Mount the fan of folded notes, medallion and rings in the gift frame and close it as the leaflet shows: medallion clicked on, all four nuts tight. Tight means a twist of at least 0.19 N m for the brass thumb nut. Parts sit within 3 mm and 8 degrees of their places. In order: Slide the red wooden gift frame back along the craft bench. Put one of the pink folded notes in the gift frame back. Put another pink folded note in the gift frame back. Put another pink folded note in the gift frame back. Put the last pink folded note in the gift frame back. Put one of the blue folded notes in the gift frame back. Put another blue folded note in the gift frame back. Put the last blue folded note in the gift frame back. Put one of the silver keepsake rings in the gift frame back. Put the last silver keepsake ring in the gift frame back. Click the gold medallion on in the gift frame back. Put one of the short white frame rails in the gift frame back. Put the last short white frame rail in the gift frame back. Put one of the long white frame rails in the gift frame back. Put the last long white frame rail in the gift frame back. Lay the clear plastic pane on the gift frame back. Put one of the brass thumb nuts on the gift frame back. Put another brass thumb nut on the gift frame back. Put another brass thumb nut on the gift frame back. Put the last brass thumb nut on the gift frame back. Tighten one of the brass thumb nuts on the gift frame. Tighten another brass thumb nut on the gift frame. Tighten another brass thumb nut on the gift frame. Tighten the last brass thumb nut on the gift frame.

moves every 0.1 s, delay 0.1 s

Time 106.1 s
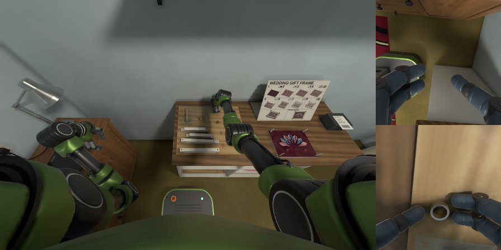C559 R556705412501600500526500404031t500476629i512523631m488523631e559625309 L385656316500600500499500600034t500526645i512475646m488475646e433655250 E500557

hold
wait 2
Rt500504500i500496500m500496500
Rt500505500i500495500m500495500
Ri500495500m500495500
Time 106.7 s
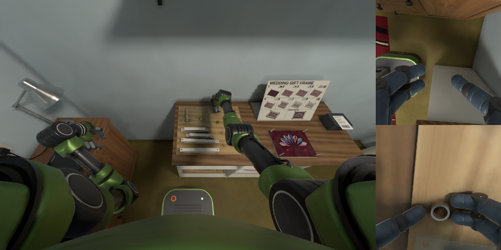C559 R556705413501600500526500404025t500478629i512521631m488521631e559625309 L385656316500600500499500600034t500526645i512475646m488475646e433655250 E500557

Rt500505500i500495500m500495500
Rt500505500i500495500m500495500
Rt500505500i500495500m500495500
Rt500499500i500495500m500500499
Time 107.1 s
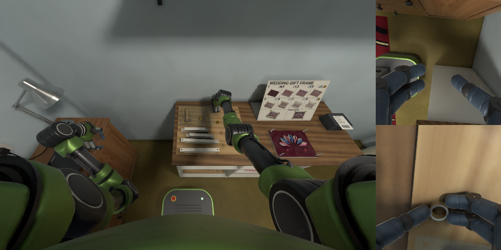C559 R556705413501600500526500404016t500482630i512515631m488516631e559625309 L385656316500600500499500600034t500526645i512475646m488475646e433655250 E500557

Rt500499500i500495500m500500499
Ri500495500
Ri500495500
Rt500501500i500500499
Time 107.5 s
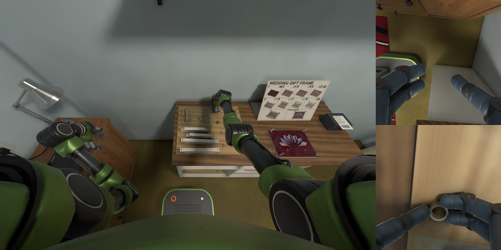C559 R556705413501600500526500404015t500482629i512510631m488517631e559625309 L385656317500600500499500600034t500526645i512475646m488475646e433655250 E500557

Rt500503499i500499499m500497499
R500497495
R503491495t500504499i500498499
R506482496m500497499
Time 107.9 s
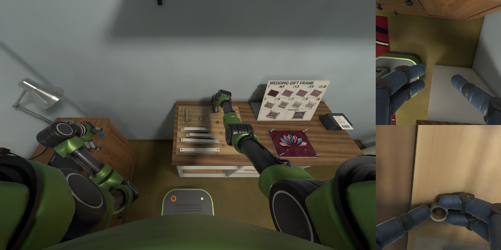C559 R556704412501600500526500404013t500483629i512510630m488516630e559625309 L385656316500600500499500600034t500526645i512475646m488475646e433655250 E500557

R510468498i500498499
R513459497t500502499i500498499m500497499
R517461493500501500500
R523471486500503500500t500503501i500496501m500496501
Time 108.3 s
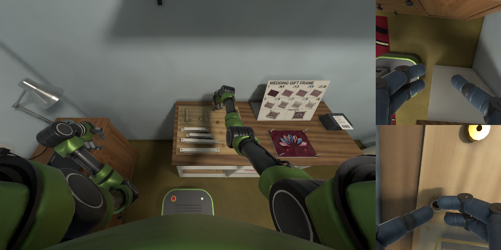C559 R561692412501600501526500404007t500486628i512507629m488513629e561628305 L385656316500600500499500600034t500526645i512475646m488475646e433655250 E500557

R535484477500506500500
R545492470500507500500t500503501m500496501
R552498465500509500500t500504501m500495500
R555500464500510500500t500504500m500495500
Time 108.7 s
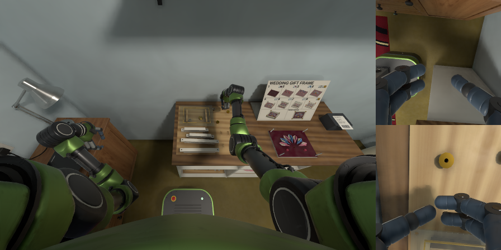C559 R575688404501600501518501402000t500490629i512504631m488508631e566636297 L385656316500600500499500600034t500526645i512475646m488475646e433655250 E500557

R555500463500511500500t500505500m500496500
R555500463499511500500t500501499i500499499m500499499
R554500463499512500500t500503498i500497498m500498498
R554501464500513500500i500497499m500498499
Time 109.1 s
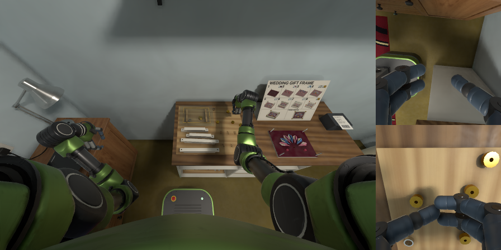C559 R594688392501600501505501400000t500493629i512504630m488505630e572642288 L385656317500600500499500600034t500526645i512475646m488475646e433655250 E500557

R554501463500513500500
R555501463500514500500
R555500463499514500500
R554500463499514500500
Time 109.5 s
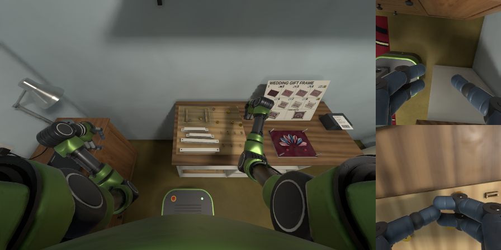C559 R613688379500600501488501401000t500494628i512503630m488504630e577645280 L385656317500600500499500600034t500526645i512475646m488475646e433655250 E500557

R554500464500514499500
R554501464500515499500
R555500464500515499500
R555500463500515500500
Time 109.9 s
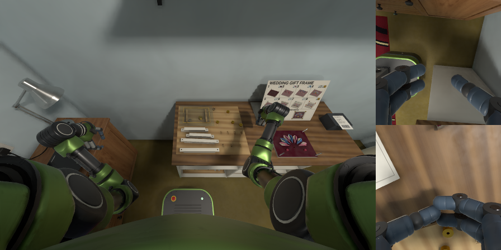C559 R632688367501600501471501404000t500494628i512503630m488504630e581646275 L385656317500600500499500600034t500526645i512475646m488475646e433655250 E500557

R554500463500515500500
R554500463499514500500
R554500464499514499500
R554500464500514499500
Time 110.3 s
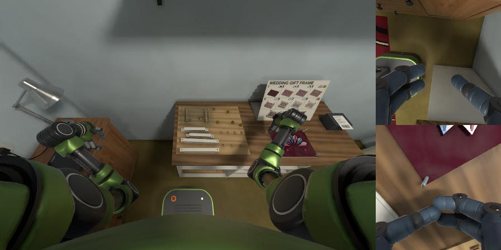C559 R651688355500600500455500411000t500494628i512503630m488504630e587646272 L385656317500600500499500600034t500526645i512475646m488475646e433655250 E500557

R554500463500513499500
R554500463500512500500
R554500463500512500500
R554499464500511500500
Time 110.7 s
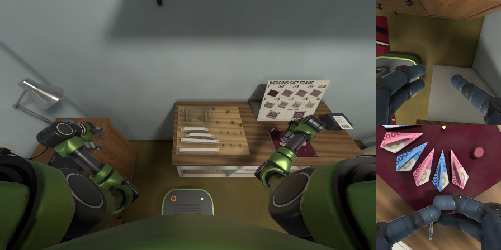C559 R671688343500600500442500419000t500494628i512503630m488504630e595644270 L385656317500600500499500600034t500526645i512475646m488475646e433655250 E500557

R554500463500511499500
R554500464500510499500
R552504464500508499500
R548508467500507499500
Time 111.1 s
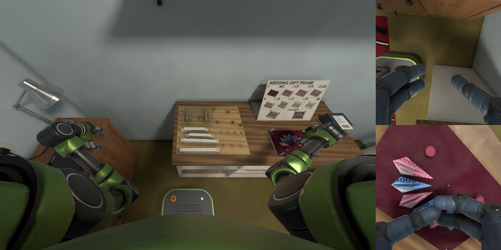C559 R690689331500600500432500426000t500494628i512503630m488504630e605639268 L385656317500600500499500600034t500526645i512475646m488475646e433655250 E500557

R535516475
R520521484
R508517492
hold
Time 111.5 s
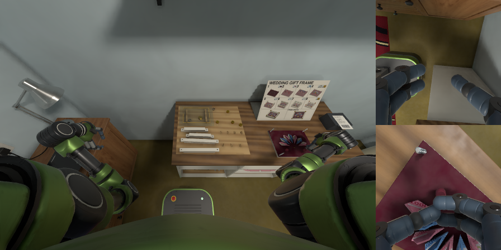C559 R699695324501600500430501429000t500494628i512503630m488504630e611635267 L385656317500600500499500600034t500526645i512475646m488475646e433655250 E500557

hold
R498500499500500500500
hold
hold
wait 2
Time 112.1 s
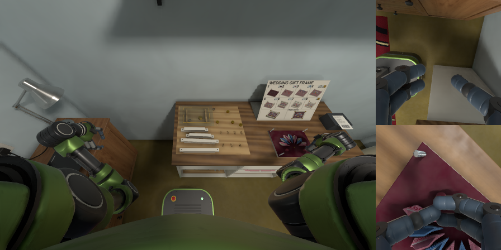C559 R700696324501600500430501429000t500494628i512503630m488504630e611635267 L385656317500600500499500600034t500526645i512475646m488475646e433655250 E500557

hold
R498498498
hold
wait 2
R491495502500498500500
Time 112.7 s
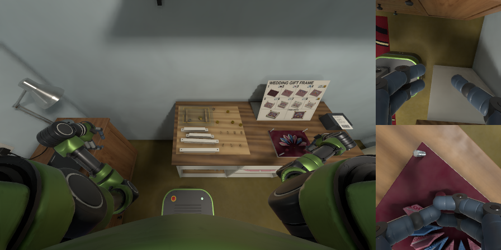C559 R699695324501600500430501429000t500494628i512503630m488504630e611635267 L385656317500600500499500600034t500526645i512475646m488475646e433655250 E500557

R481490506501495501500
R465482511501491502500
R453476514502487502500
R440469513502484502500
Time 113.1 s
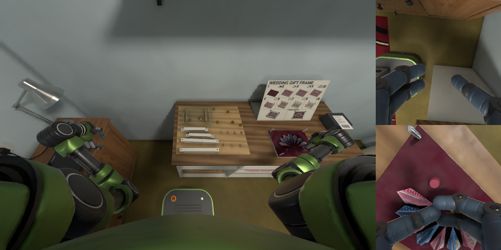C559 R690690328499600501436501423000t500494628i512503630m488504630e605640266 L385656317500600500499500600034t500526645i512475646m488475646e433655250 E500557

R432466510502481502500
R427464505501480502500
R425464500501479502500
R425464494500479502500
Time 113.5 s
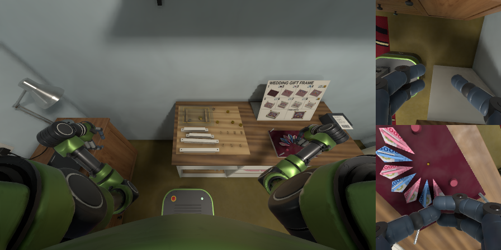C559 R666678331498600503456502410000t500494628i512503630m488504630e592647262 L385656317500600500499500600034t500526645i512475646m488475646e433655250 E500557

R425464488500479501500
R425465482499479500500
R427466478499480500500
R432469475499481499500
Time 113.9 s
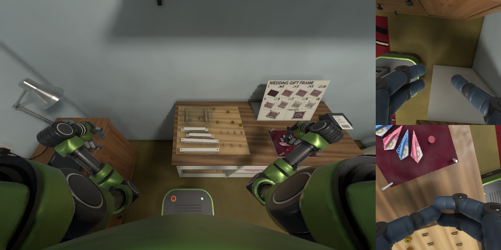C559 R640665326499600502479502402000t500494628i512503630m488504630e580653256 L385656317500600500499500600034t500526645i512475646m488475646e433655250 E500557

R440473474498482499500
R453480477498486499500
R466486482498490500500
R481492489499494500500
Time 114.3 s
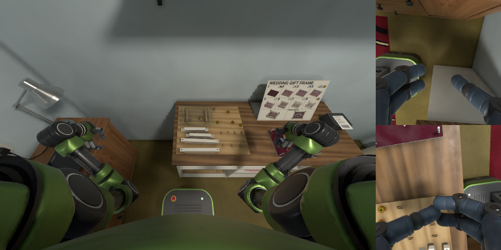C559 R622657318501600500497500400000t500494628i512503630m488504630e573655251 L385656317500600500499500600034t500526645i512475646m488475646e433655251 E500557

hold
hold
R500501498500500501500
hold
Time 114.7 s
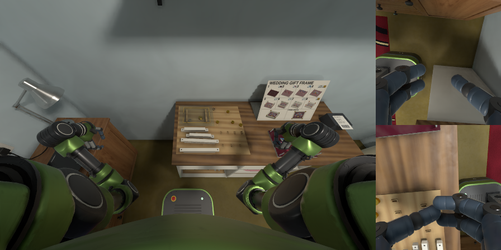C559 R620656317501600500500500400000t500494628i512503630m488504630e572655251 L385656317500600500499500600034t500526645i512475646m488475646e433655250 E500557

Lt500508500i500505501m500505501
Li500509497m500509497
Li500509497m500509497
Li500509497m500509497
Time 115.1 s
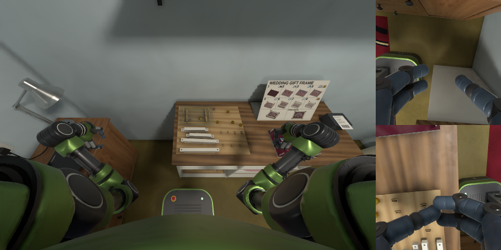C559 R620656317500600500499500400000t500494628i512503630m488504630e572655251 L385656317500600500499500600034t500533645i512482644m488482644e433655250 E500557

Li500509497m500509497
Li500509496m500509496
Li500509496m500509496
Li500508496m500508496
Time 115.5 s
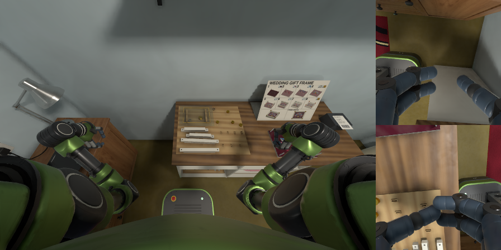C559 R620656317500600500499500400000t500494628i512503630m488504630e572655251 L385656317500600500499500600024t500534645i512492640m488493640e433655250 E500557

Li500508496m500508496
Li500508495m500508495
Li500508495m500508495
Li500508495m500508495
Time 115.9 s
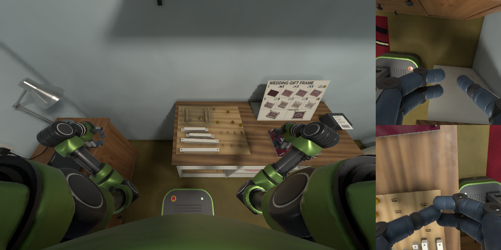C559 R620656317500600500499500400000t500494628i512503630m488504630e572655251 L385656317500600500499500600015t500534645i512502635m488502635e433655250 E500557

Li500507495m500507495
Li500507494m500507494
Li500507494m500507494
Li500507494m500507494
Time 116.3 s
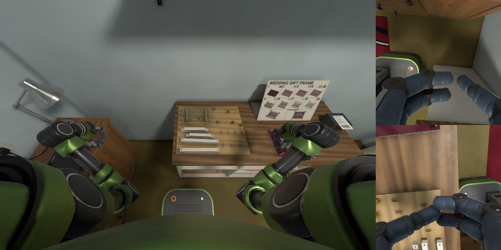C559 R620656317500600500499500400000t500494628i512503630m488504630e572655251 L385656317500600500499500600006t500534645i512511628m488511628e433655250 E500557

Li500506494m500506494
L499501498i500504495m500504495
Li500503496m500502496
Li500502496m500501496
Lm500501497
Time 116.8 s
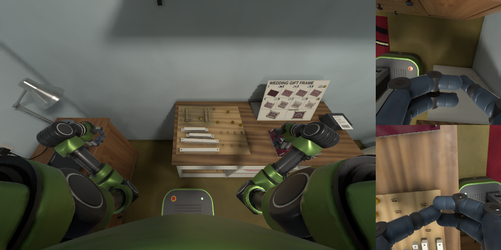C559 R620656317500600500499500400000t500494628i512503630m488504630e572655251 L385656317500600500499500600000t500534645i512518620m488517619e433655250 E500557

Li500501497m500501497
Li500501497m500501497
L506501504499505500500i500501496m500501496
L517504512497513500500
L531507523496527502500
L544509533496541504500
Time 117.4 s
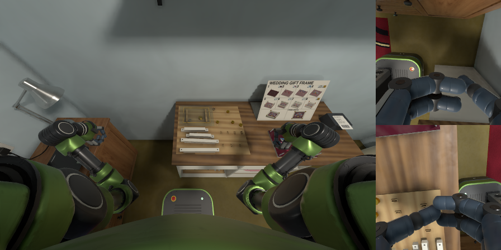C559 R620656317500600500499500400000t500494628i512503630m488504630e572655251 L388657320499600498508502600000t500534645i512519616m488518616e433655252 E500557

L552510538497551507500
L554510538501556510500
L552510535505557514500
L549510532509556518500
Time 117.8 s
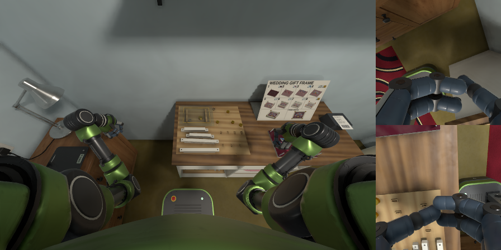C559 R620656317500600500499500400000t500494628i512503630m488504630e572655251 L405660332488599499563509577000t500534645i512519615m488518615e436655257 E500557

R500500498 L546510529510554522500
L542509527511553525500
L539509525510552528500
L536509523509552529500
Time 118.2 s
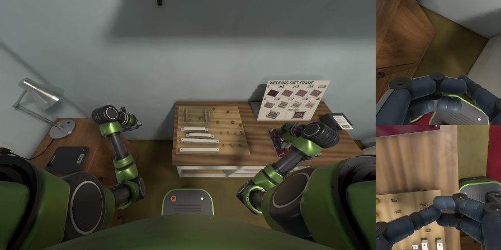C559 R620656317500600500499500400000t500494628i512503630m488504630e572655251 L420663344468592524593526526000t500534645i512519615m488518615e443656254 E500557

L535509522508551530500
L533508521507551530500
L532508521507552530500
L531508521505553529500
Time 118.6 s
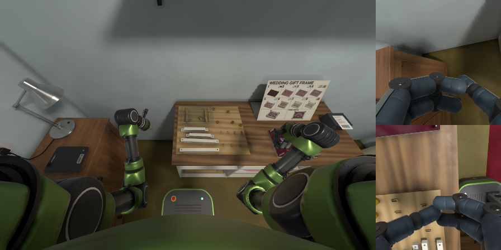C559 R620656317500600500499500400000t500494628i512503630m488504630e572655251 L432666353462574555577558475000t500534645i512519615m488518615e446657249 E500557

L531508521504554527500
L531508523502555525500
L531508524500556521500
L531507525499557517500
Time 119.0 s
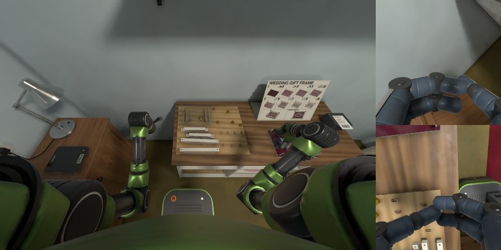C559 R620656317500600500499500400000t500494628i512503630m488504630e572655251 L444668362484562577526578443000t500534645i512519615m488518615e447657249 E500557

L532507526498558512500
L533507528498560508500
L534508530498560503500
L536508532499560499500
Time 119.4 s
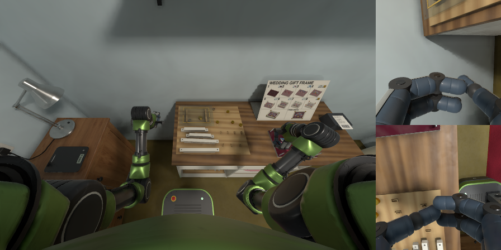C559 R620656317500600500499500400000t500494628i512503630m488504630e572655251 L456671372529564571471576442000t500534645i512519615m488518615e446654263 E500557

L539509534501559495500
L542509537502559492500
L542510536503553491500
L538513531502543491500
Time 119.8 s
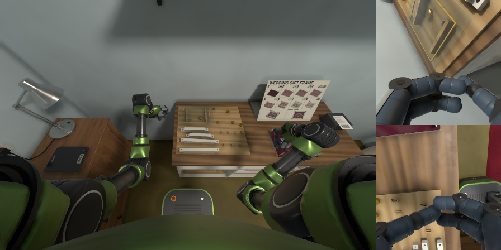C559 R620656317500600500499500400000t500494628i512503630m488504630e572655251 L471674384572561534445579474000t500534645i512519615m488518615e445644286 E500557

L534516526502534493500
L527519518501525495500
L518523510501515497500
L510523502
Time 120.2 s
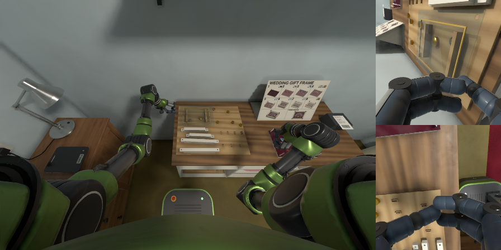C559 R620656317500600500499500400000t500494628i512503630m488504630e572655250 L483680393584553502447585498000t500534645i512519615m488518615e446630303 E500557

L504515498
L501506497
hold
hold
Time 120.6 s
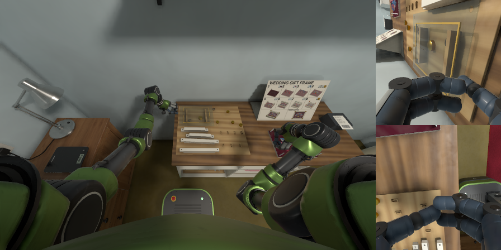C559 R620656317500600500499500400000t500494628i512503630m488504630e572655250 L485685393585553500447585500000t500534645i512519615m488518615e447629304 E500557

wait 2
L499499498
hold
L499499498
hold
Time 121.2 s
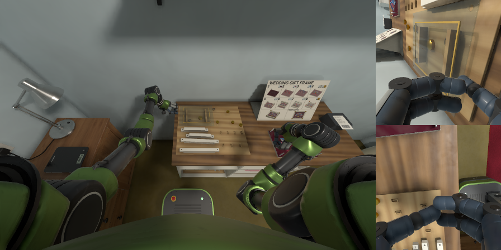C559 R620656317500600500499500400000t500494628i512503630m488504630e572655250 L485685394585553500447585500000t500534645i512519615m488518615e447628305 E500557

hold
L498509494
L498518491501501500500
L503523490
L510520492
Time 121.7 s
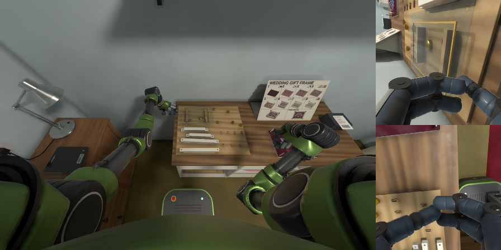C559 R620656317500600500499500400000t500494628i512503630m488504630e572655250 L484689393585553500447585500000t500534645i512519615m488518615e447629304 E500557

L519513495
L525505496
L525501496
L521499496
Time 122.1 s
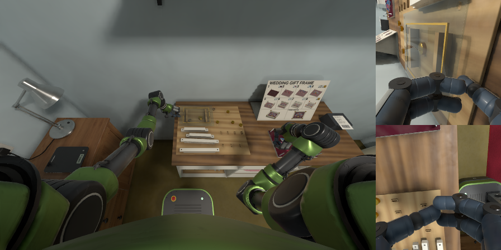C559 R620656317500600500499500400000t500494628i512503630m488504630e572655250 L491693392585553499447585501000t500534645i512519615m488518615e450628305 E500557

L512499495
hold
hold
L499498496
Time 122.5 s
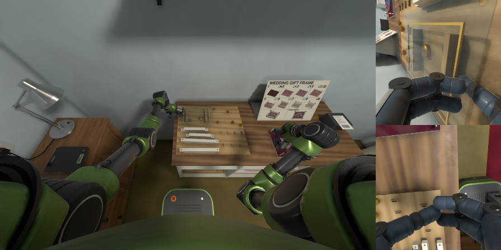C559 R620656317500600500499500400000t500494628i512503630m488504630e571655250 L495694392585553500447585501000t500534645i512519615m488518615e452628305 E500557

hold
Lt500490500
Lt500487501
Lt500479496
Lt500476491
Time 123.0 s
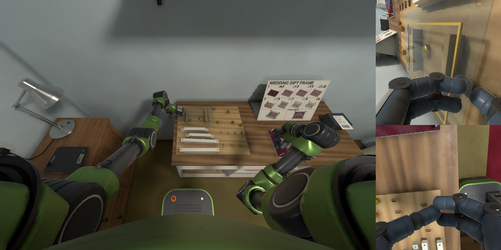C559 R620656317500600500499500400000t500494628i512503630m488504630e572655250 L496694392585553500447585501000t500526646i512518616m488518615e452628305 E500557

Lt500476490m500501500
Lt500477490i500503500m500502501
Lt500477490i500505500m500504502
Lt500477489i500507499m500506500
Li500508499m500508499
L499498496500500499500
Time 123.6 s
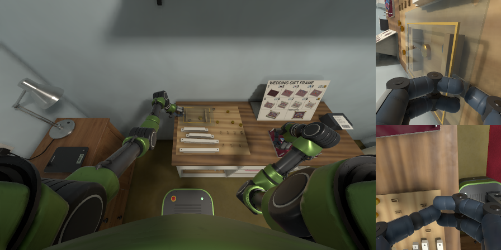C559 R620656317500600500499500400000t500494628i512503630m488504630e572655250 L496694392584554500446584501000t500521644i512517616m488517615e452628305 E500557

hold
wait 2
L499498495
hold
L497498495
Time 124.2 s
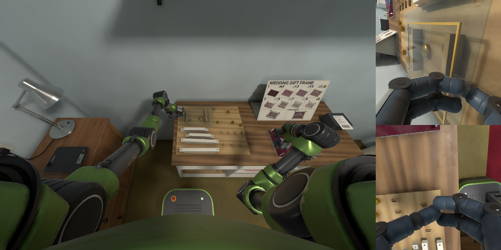C559 R620656317500600500499500400000t500494628i512503630m488504630e572655250 L496694392585553500447585500000t500522644i512518616m488518615e452628305 E500557

L493498496
L489498496
L488498496
L490498496
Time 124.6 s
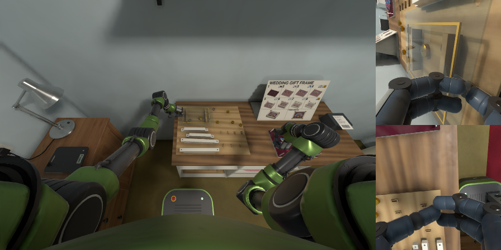C559 R620656317500600500499500400000t500494628i512503630m488504630e571655250 L493694392585553500447585500000t500522644i512518616m488518615e450628305 E500557

hold
hold
hold
hold
hold
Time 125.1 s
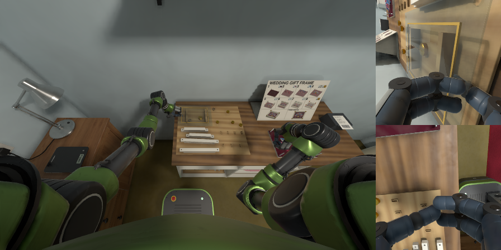C559 R620656317500600500499500400000t500494628i512503630m488504630e572655250 L492694392585553500447585500000t500522644i512518616m488518615e450628305 E500557

L499498495
hold
hold
L499498495
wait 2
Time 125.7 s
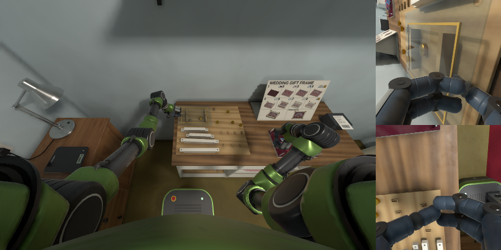C559 R620656317500600500499500400000t500494628i512503630m488504630e572655250 L492694392585553500447585500000t500522644i512518616m488518615e450628305 E500557

hold
Lt500514500i500501500m500500501
Lt500517500m500499502
Lt500517500i500499501
L499498496t500518498
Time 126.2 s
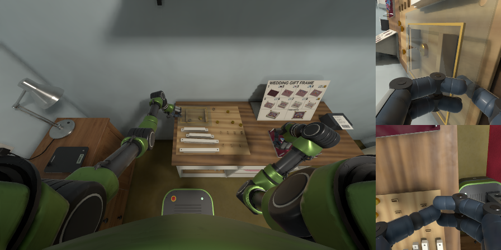C559 R620656317500600500499500400000t500494628i512503630m488504630e572655250 L492693392585553500447585500002t500537645i512519615m488518616e450628305 E500557

Lt500506500i500499500m500500499
Lt500498501
Lt500493502
hold
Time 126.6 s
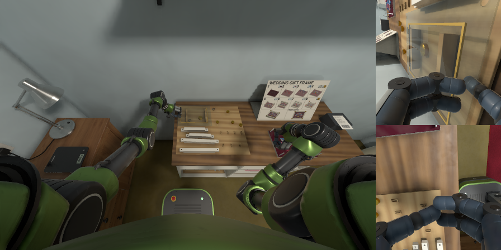C559 R620656317500600500499500400000t500494628i512503630m488504630e571655250 L492693392585553500447585500004t500540645i512518615m488518616e450628305 E500557

hold
hold
hold
L503498496500500494500
L506497495500500489500
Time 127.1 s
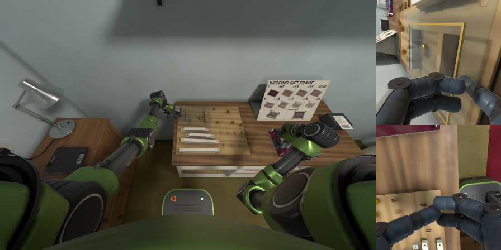C559 R620656317500600500499500400000t500494628i512503630m488504630e572655250 L492693392586551499449586501001t500536646i512518615m488518616e450628305 E500557

L505497495500499490500
hold
hold
hold
